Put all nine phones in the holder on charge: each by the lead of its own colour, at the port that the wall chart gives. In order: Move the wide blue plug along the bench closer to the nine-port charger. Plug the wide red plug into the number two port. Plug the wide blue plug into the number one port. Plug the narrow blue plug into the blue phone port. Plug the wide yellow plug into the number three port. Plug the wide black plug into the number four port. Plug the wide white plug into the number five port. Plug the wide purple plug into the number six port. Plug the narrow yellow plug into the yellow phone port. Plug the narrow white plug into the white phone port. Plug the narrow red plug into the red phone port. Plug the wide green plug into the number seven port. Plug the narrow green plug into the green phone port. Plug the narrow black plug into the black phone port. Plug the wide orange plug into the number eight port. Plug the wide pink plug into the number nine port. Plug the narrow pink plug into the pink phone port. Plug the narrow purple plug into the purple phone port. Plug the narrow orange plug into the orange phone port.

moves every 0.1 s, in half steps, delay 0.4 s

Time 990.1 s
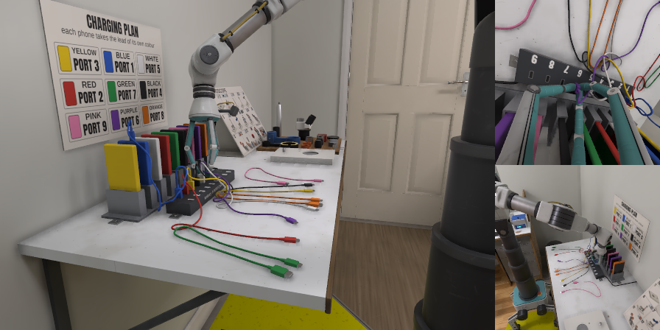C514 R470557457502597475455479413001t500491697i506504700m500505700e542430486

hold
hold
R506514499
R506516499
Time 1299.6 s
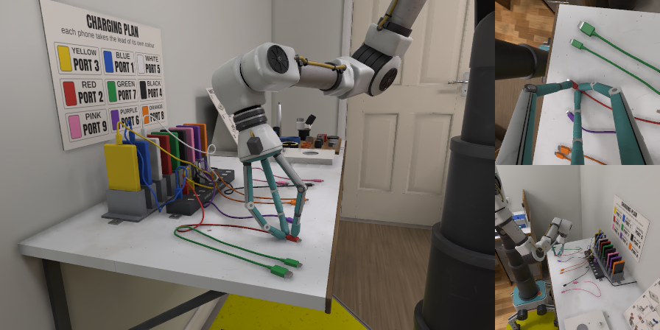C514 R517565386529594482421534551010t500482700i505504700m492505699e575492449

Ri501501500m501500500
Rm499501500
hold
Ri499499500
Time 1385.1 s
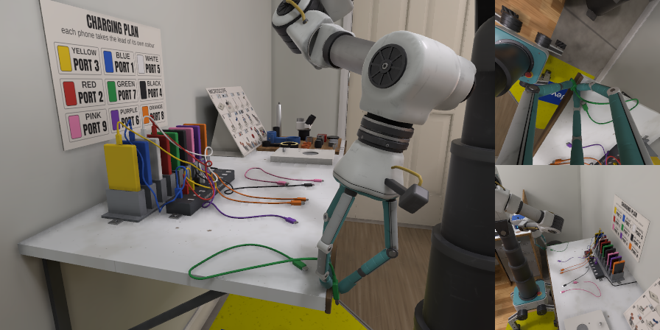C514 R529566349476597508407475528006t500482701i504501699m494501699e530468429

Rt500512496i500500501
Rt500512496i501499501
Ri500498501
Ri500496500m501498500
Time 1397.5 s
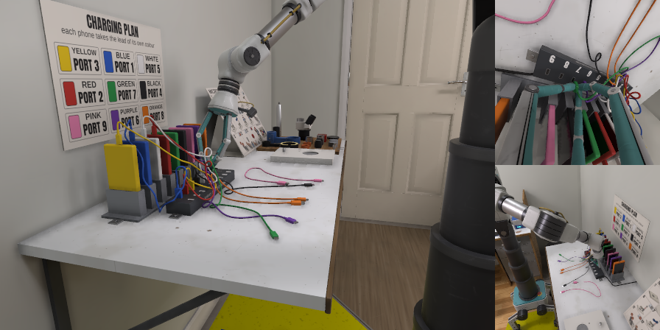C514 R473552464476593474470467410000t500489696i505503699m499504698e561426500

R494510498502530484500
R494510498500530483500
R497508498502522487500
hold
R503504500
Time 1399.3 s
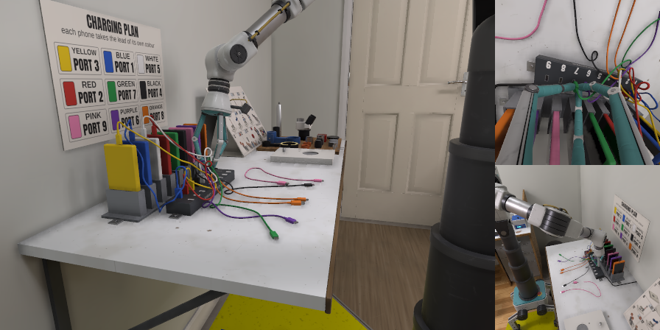C514 R472553463486597480449476417000t500489696i505503699m499504698e554426496

hold
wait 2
Rt500535484
hold
hold
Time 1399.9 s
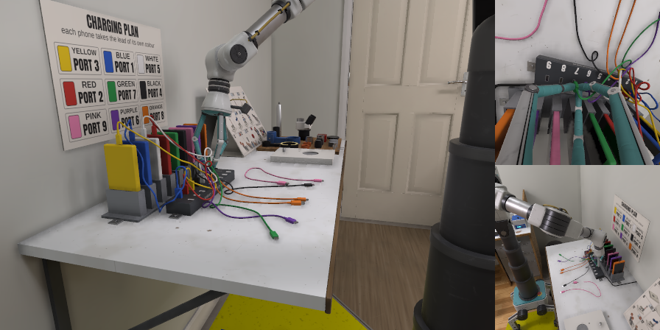C514 R472553464486597480449476417000t500489696i505503699m499504698e554426496

hold
hold
R502502501
R502506501
R502508501
R504508501
R504508501
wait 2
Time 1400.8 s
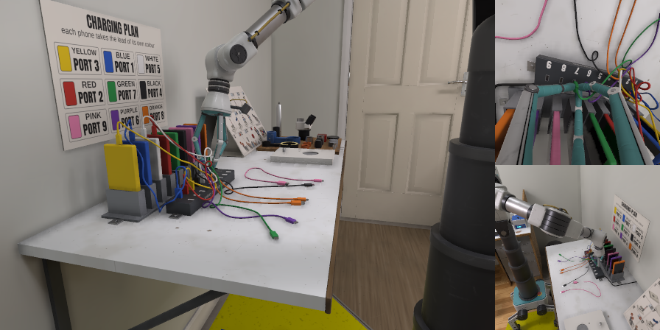C514 R472554464486597480450476417000t500489696i505503699m499504698e554427496

hold
R502508501500494497500
R502510501499490494500
R500512503498486493500
R503512502496488495500e478508483
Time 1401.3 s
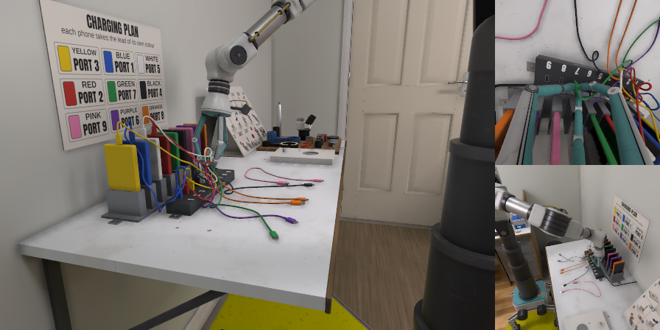C514 R472554464486597480450476417000t500489696i505503699m499504698e554427496

R506512502497498500500
R509512502498510506500
R510510500503518510500
R511510498506522509500
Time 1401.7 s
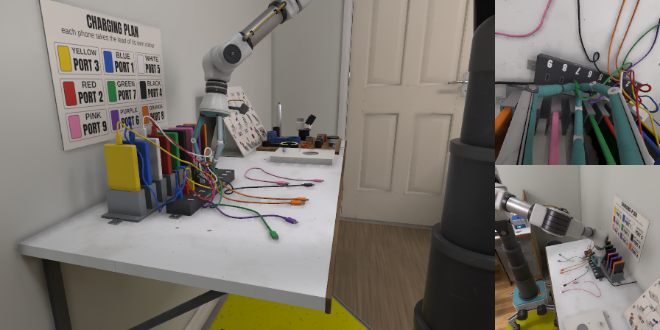C514 R472554464490597478454476414001t500490696i505503699m499504698e552428494

R508510496508520503500
R505510496506516499500
R503510500501504496500
R502510501498492496500
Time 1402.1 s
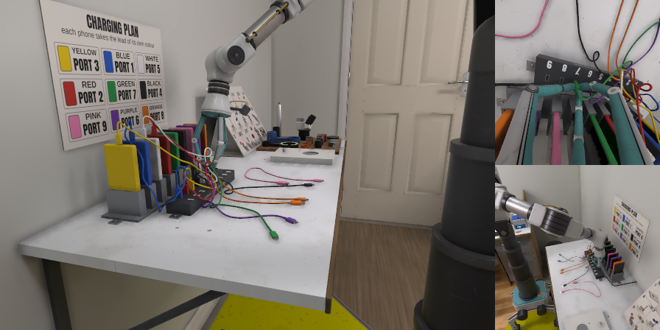C514 R472555464485597480449475418001t500490696i505502699m500504698e554427496

R503510502495488496500
R504510501497488498500
hold
hold
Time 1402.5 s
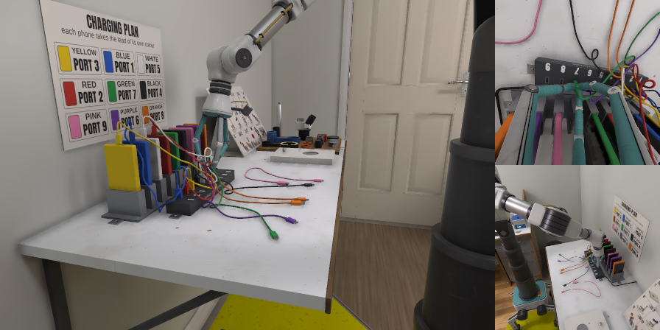C514 R472555464485597483445477419001t500490696i506502699m500504698e553426496

hold
hold
R504512501498496499500
R504516501498494496500
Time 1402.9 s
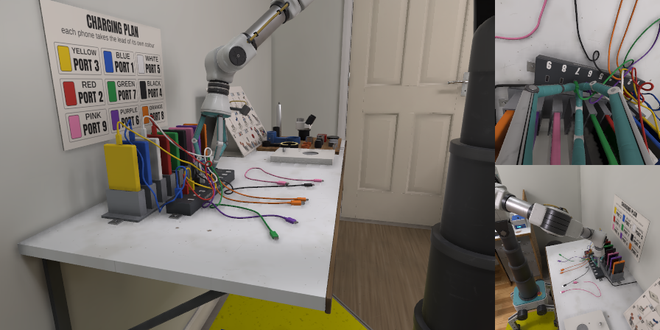C514 R472555464487597481449477417001t500490696i506502699m500504698e553427495

R504518501496492495500
R504520501495492494500
R508520503496498499500
R512520501498506506500
R516518499503512510500
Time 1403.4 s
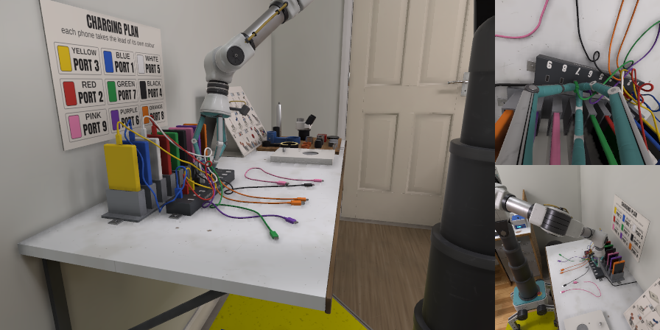C514 R472555464488597480451477416001t500490696i506502699m500504698e552427495

R515516496507514510500
R509510494509512504500
R506510495507510498500e499512494
R504510498502502494500
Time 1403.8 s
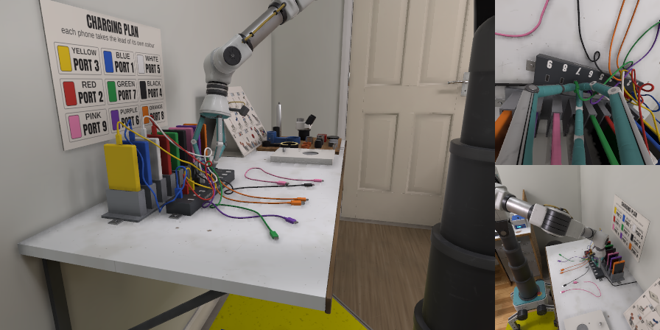C514 R472556464485597480450475417001t500490696i506503699m500505698e553428495

R504510501498496493500
R504510501495492496500
R506510502496492499500
hold
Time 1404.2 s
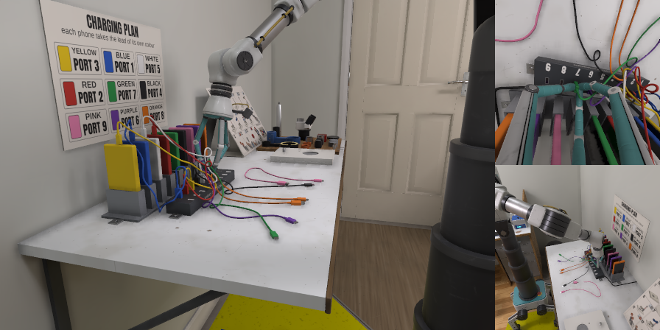C514 R472556464484597484446478419001t500490696i506503699m500505698e554428496

R507510500498498499500
R506510499
hold
hold
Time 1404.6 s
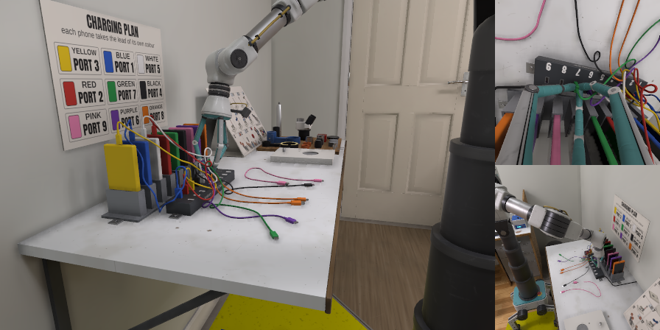C514 R472556464486597481450476417001t500490696i506503699m500505698e554429496

R506512499
R506514499
R506516499
R506518499
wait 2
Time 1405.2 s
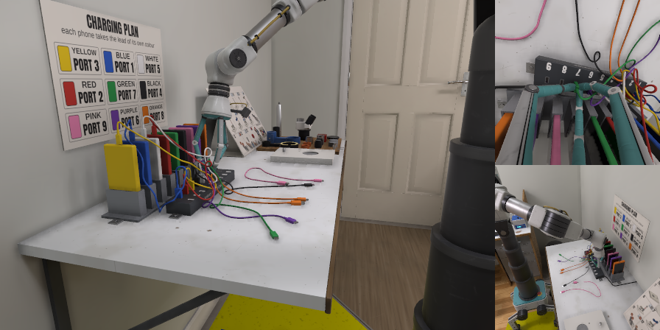C514 R472556464486597481449477417001t500490696i506503699m500505698e554429495

R506514499
R506510499
R506506499
R504502501
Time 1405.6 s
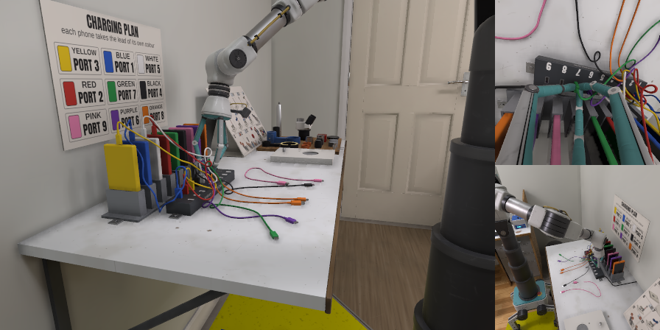C514 R472556464486597481449477417001t500490696i506503699m500505698e553429495

R504498501
R503496500
R503494500
hold
hold
